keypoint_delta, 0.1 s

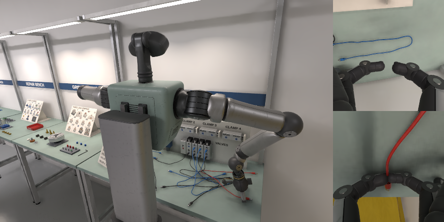R 394 792 807, 26 97 -2, 27 -5 96, 0, tips 0 -9 127, 23 100 131, 0 5 130, -23 89 140. L -343 590 1380, 5 100 4, -67 0 75, 11, tips 0 15 129, 23 -101 130, 0 -14 131, -23 -101 130. Base. Camera 793, -2 31 95, 100 5 0

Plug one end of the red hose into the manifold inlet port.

R500484501501500499500500499t500510494i500494505m500483488r500496502 L501500500496500504502500497t500501500i500498499m500500500r500498499 B500500500
